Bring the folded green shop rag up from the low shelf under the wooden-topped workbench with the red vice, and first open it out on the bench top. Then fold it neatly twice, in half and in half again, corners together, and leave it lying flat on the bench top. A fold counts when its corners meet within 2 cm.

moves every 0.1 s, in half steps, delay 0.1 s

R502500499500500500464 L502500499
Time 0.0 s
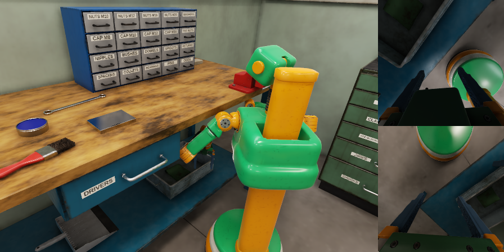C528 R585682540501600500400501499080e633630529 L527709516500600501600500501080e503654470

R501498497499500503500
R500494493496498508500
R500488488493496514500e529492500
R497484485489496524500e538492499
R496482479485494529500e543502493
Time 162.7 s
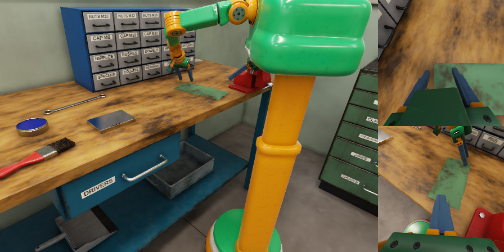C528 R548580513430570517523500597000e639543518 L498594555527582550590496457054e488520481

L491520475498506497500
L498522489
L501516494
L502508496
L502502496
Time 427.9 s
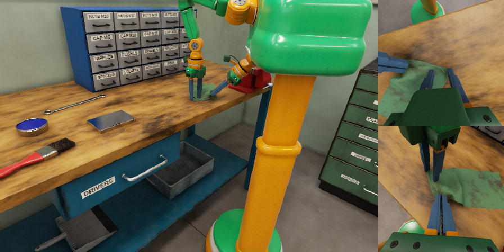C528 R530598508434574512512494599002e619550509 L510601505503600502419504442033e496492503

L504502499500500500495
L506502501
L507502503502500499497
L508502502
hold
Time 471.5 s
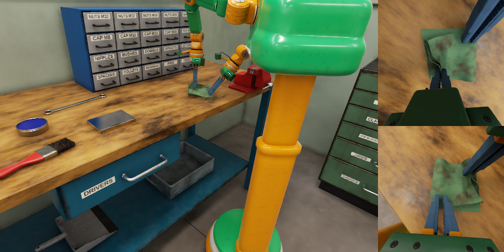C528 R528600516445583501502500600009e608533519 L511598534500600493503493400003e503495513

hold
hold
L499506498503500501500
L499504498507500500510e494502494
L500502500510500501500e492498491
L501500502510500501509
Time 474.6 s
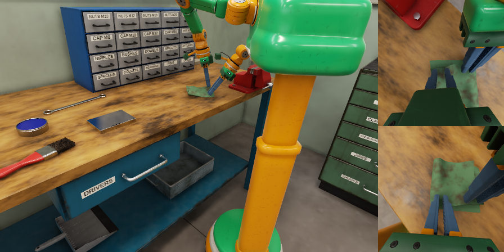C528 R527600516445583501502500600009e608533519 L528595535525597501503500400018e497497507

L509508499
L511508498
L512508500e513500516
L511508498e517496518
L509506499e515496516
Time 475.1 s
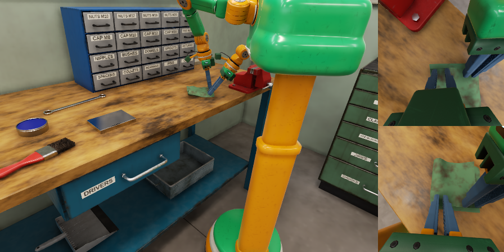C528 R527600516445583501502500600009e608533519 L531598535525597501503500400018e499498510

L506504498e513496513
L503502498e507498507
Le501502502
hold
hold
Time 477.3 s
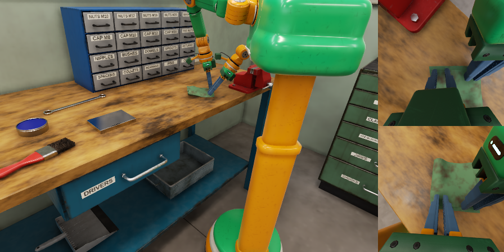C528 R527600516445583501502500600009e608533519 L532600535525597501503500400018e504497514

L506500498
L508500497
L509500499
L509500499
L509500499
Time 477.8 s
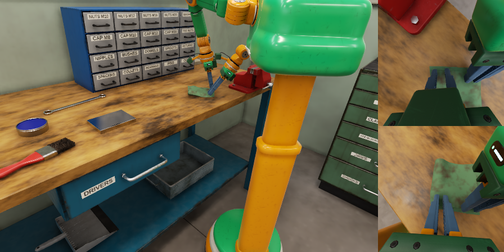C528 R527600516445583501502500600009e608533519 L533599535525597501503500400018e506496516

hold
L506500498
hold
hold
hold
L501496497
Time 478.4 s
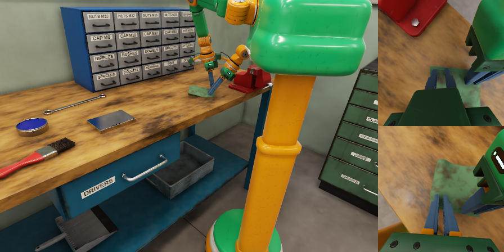C528 R527600516445583501502500600009e608533519 L534599535525597501503500400018e507496516

L499492498
L497488499499502503500
L493484500499502503522
L482480502501504504500
L470478505500504507500
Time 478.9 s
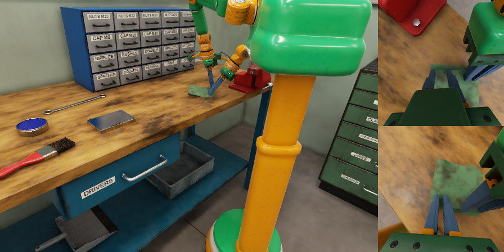C528 R527600516445583501502500600009e608533519 L533596535523597501502500400037e506494515

L459476510499504510500
L454478514500506512506
L448484515503508515500
L446490516503508519500
L447494521506506520500
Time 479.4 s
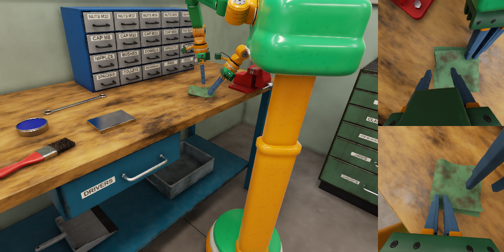C528 R527600516445583501502500600009e608533519 L520591539513599501497501400046e503490511

L451500520508506519500e497504499
L461502514505504516500e493508497
L474502508504504509500
L489500505503502505500
hold
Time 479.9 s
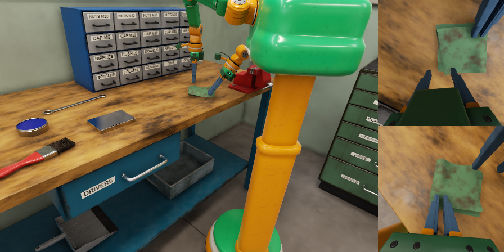C528 R527600516445583501502500600009e608533519 L510591543501600505492505400046e502491510

hold
hold
L499504498498498501463
L497508502498496501500
L496512505498496501500
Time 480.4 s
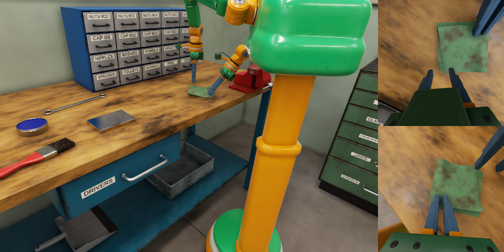C528 R527600516445583501502500600009e608533519 L509592543500600504493504400027e503491511

L496516505496496501500
L498518504
L498516501500498500500
L500512500
L502508499
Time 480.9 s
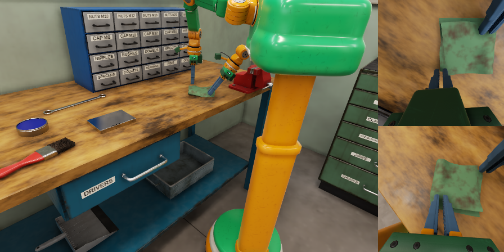C528 R527600516445583501502500600009e608533519 L508596545500600502496502400007e503495513

hold
hold
hold
L502502499
L501506502
L502510503
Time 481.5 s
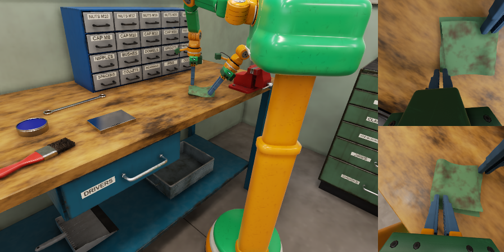C528 R527600516445583501502500600009e608533519 L508597545500600503496503400007e503496513

L503510501
L500504500
hold
hold
hold
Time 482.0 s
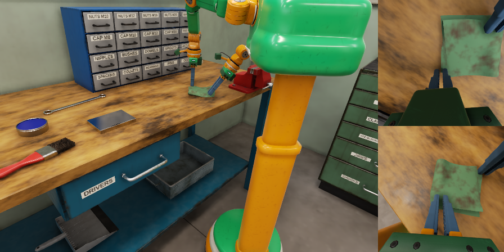C528 R527600516445583501502500600009e608533519 L508599546500600503496503400007e505497516

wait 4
L501498497504500499500
L501498497510500501500
L502498499516500499500e491492489
L503498498521500498500
L503498498518500498500e506488501
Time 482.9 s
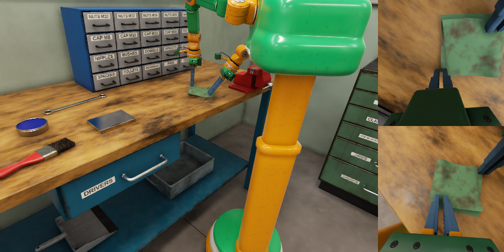C528 R527600516445583501502500600009e608533519 L508598546500600509496509401007e505495514

L505498497512500500500e511490505
hold
hold
L502500496
hold
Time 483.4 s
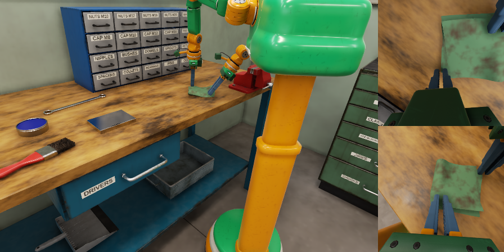C528 R527600516445583501502500600009e608533519 L508598546501598519496519402007e507492515

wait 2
L503504498
L503508498
L502510496
L502508496
L502506499
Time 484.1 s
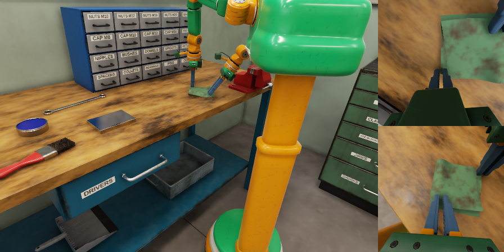C528 R527600516445583501502500600009e608533519 L508600546501598519496519402007e508493516

L501508497
L501506497
L502504499
hold
hold
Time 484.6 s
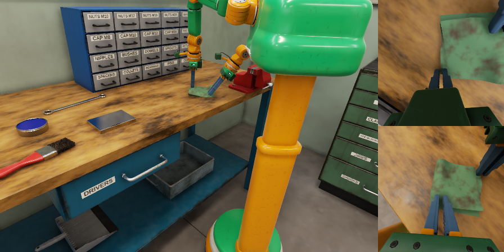C528 R528600516445583501502500600009e608533519 L508600546501598519496519402007e508494516

hold
R503498501
R503492501500502500500
R503482508501504502500
R502472518501506502500
R503472529500508500500
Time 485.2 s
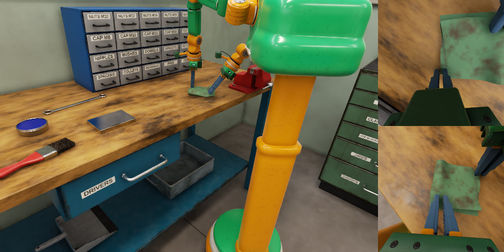C528 R528598517444583502503500600009e609532520 L508600546501598519496519402007e508494516

R504476538500510500500
R504484546500510500500
R502494551500510500500
R501504552501508502500
R502512544501506502500
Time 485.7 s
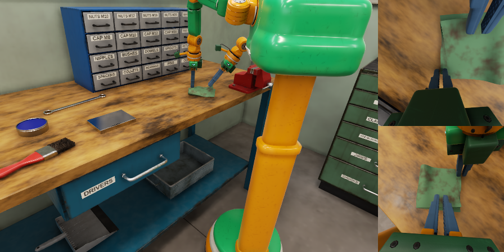C528 R528593528445583506512500599009e610529522 L508600546501598519496519402007e508494516

R501520531
R502526518
R503524508502502499500 L501504497502500499500
R501516502
hold
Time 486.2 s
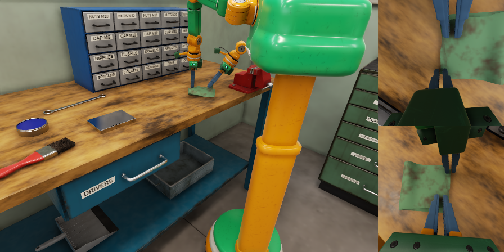C528 R528599536445583508515500599009e608531519 L508600546501598519496519402007e508494516

R502502499
hold
hold
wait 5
R502502499
R502504499
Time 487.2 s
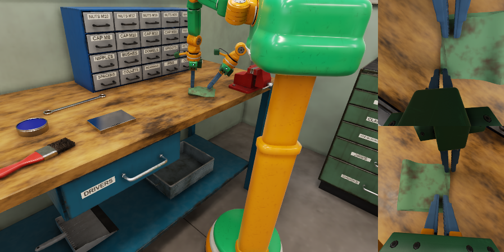C528 R528600536445583509515499599009e607532519 L508600546501598519496519402007e507494516

R501506497
R501506497
R502504499
R502504499
hold
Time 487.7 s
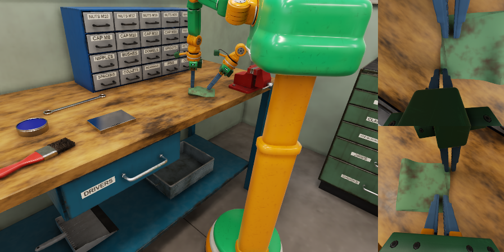C528 R528601536445583509515499599009e607532518 L508600546501598519496519402007e507494516

R502502499
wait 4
R503500498
hold
R506502498
R508502497
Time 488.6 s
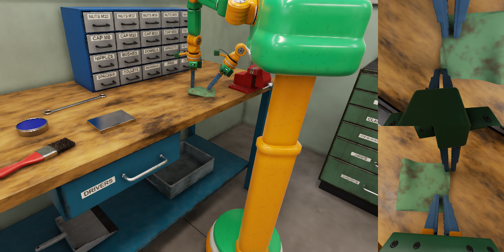C528 R528601536445583509515499599009e607532518 L508600546501598519496519402007e507494516

R511500498
R511500498500500500500
R511502498
R509502499
R507500500
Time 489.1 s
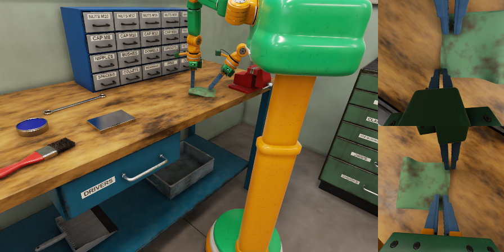C528 R530601536445583509515500599009e609532520 L508600546501598519496519402007e507494516

hold
hold
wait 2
L502502499
R502502499 L500496500498500501500
L501488502
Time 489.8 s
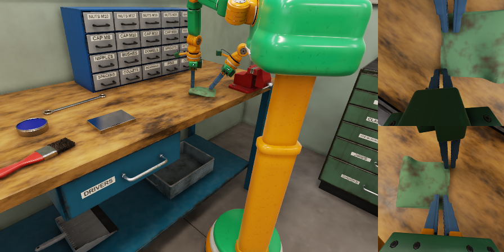C528 R530601536445583509515500599009e610532520 L508600546501598519496519402007e507494516

L502480503497500502540
L504470502494500502540
L504462499491500501540
R502502496 L504462488488500500522
L504464481486500500500
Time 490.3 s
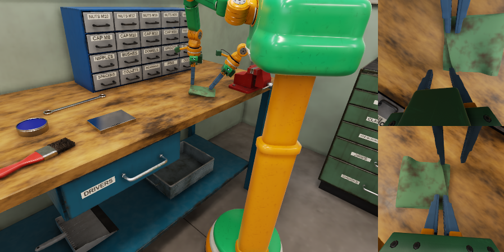C528 R530601536445583509515500599009e610532520 L508593546500599514496514401047e503491511

L503470479488500500500
L503478483491500501500
L504490488
L504496495497500499500
hold
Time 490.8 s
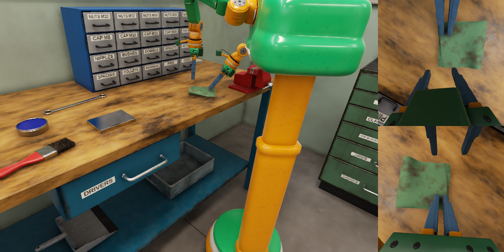C528 R530601536445583509515500599009e610532520 L509587543500600506495506400050e501488507

L501500497
L501500494500500500464
L502500484
L503498472499502498500
L503498457497502495500
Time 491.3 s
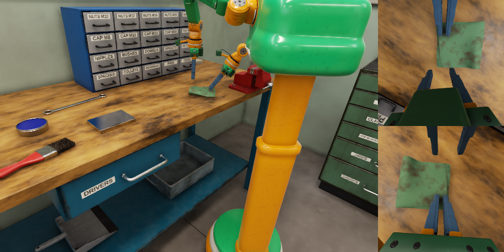C528 R530601536445583509515500599009e610532520 L508587541500600505495505400029e501488506

L503498446497502495500
L501500440495504496500
L503502438495504496500
L501510440495502496500
L500518442495500496500
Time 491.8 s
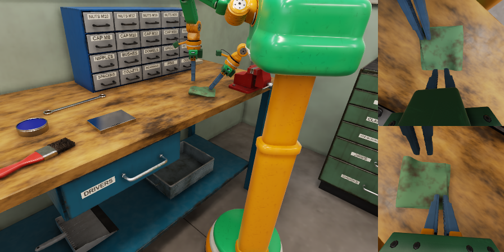C528 R530601536445583509515500599009e610532520 L508586528504600502493503400014e496486498

L500522452495500496500e495508496
L500522464e498508504
L501522476
L500520486498500501500
L501518490
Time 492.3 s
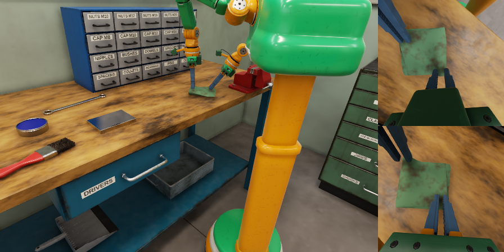C528 R530601536445583509515500599009e610532520 L508592517507600500493501400014e495487496

L502518489
L503518491
L502518492
L502514492
L501510494
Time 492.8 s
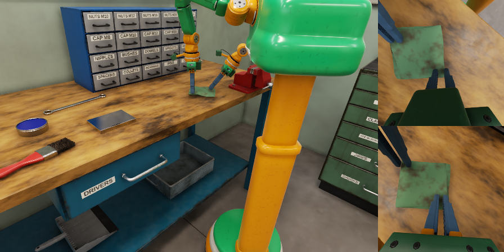C528 R530601536445583509515500599009e610532520 L507597515507600500492500400014e494491498

hold
L503502498
hold
hold
hold
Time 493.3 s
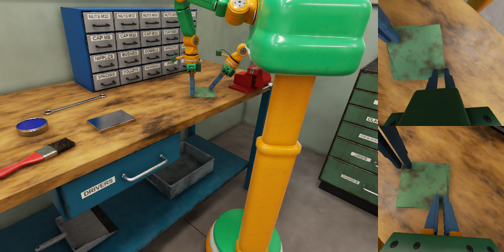C528 R530601536445583509515500599009e610532520 L507599515507600500493500400014e494492498

L501504497
L501508497
L503508498
L503508498
L503508498
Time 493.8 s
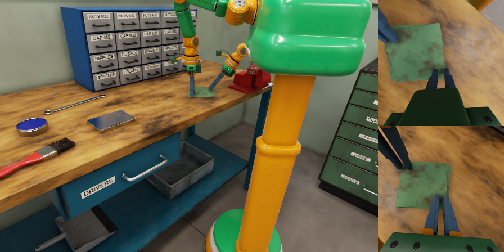C528 R530601536445583509515500599009e610532520 L507600515507600500493500400014e493494498

L502506496
L501504497
hold
hold
hold
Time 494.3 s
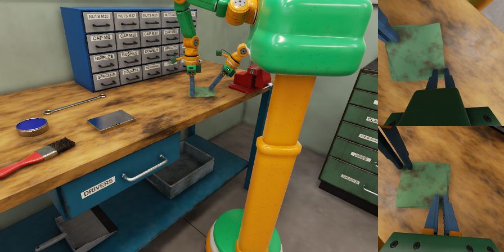C528 R531601536445583509515500599009e610532520 L507600515507600500492501400014e493494498

hold
R502500499
R502498499 L502502496
R502496499 L503498498
R502494499 L503496498
R501490497 L502492496
R502486496 L502488496
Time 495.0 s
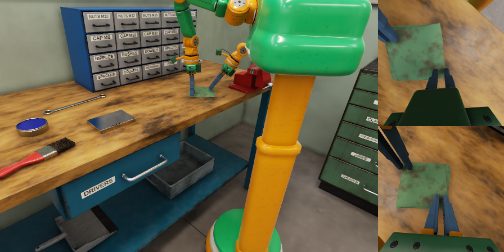C528 R530600536445583509515500599009e610532520 L507599515507600500493500400014e493493498

R504484495 L503484498
R505482497 L505482497
R503478498 L505478497
R501472497 L503474498
R501464497 L503466498
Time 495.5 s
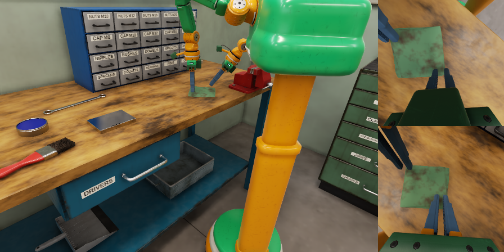C528 R530595536445583509515500599009e611530522 L507594515507600500493500400014e494489497

R502460496 L503462498
R505456497 L503458498
R502458496 L503460498
R502468496 L503468498
R502478496 L502480496
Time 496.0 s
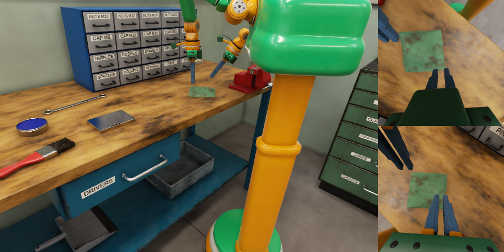C528 R530584536445583509515500599009e613524525 L507584515507600500493500400014e496480491

L502490496
hold
R502500499
hold
R502498496500500500540 L502498499500500500540
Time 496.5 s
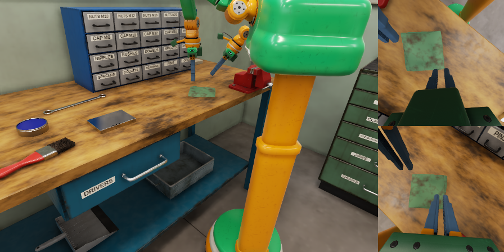C528 R530582536445583509515500599009e613522526 L507582515507600500493500400014e497479489

R509492492500500500540 L498494497500500500540
R517484489501500502540 L491488494500500500540
R528472481501500502540 L483480489500500500534
R537464473500500500524 L477472487
R542458470 L471466485
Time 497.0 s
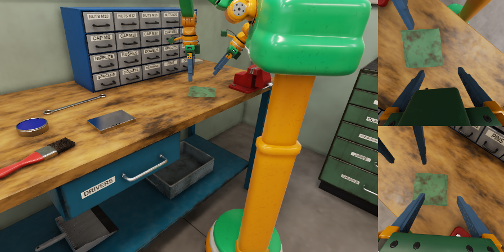C528 R534578534444583509515499599080e617521528 L504579513507600499493500400080e496478485

R544456469 L468464485
R542458470 L471466485
R539462472 L472470487
R531470477 L479476490
R521482484 L487484492
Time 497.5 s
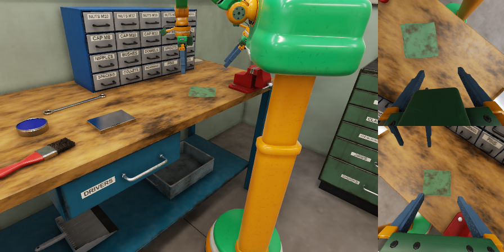C528 R545566526444583509515499599080e628514531 L496570510508600500493500400080e497475475

R511492491 L495492496
hold
R503500498 L501500497
hold
hold
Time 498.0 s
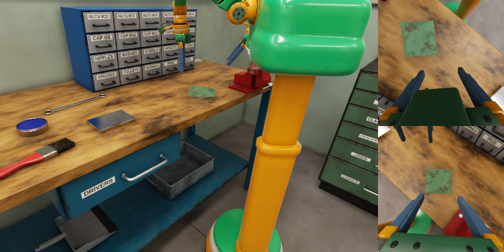C528 R547565525445583509515500599080e630513531 L495568510507600499493500400080e498474473

hold
hold
hold
hold
hold
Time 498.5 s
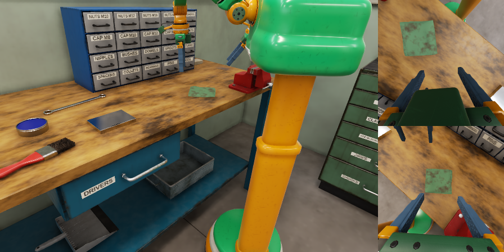C528 R547565525445583509515500599080e630513531 L495568510507600499493500400080e498474473

hold
hold
hold
hold
hold
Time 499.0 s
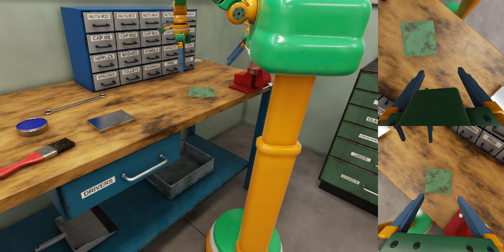C528 R547565525445583509515500599080e630513531 L495568510507600499493500400080e498474473

done
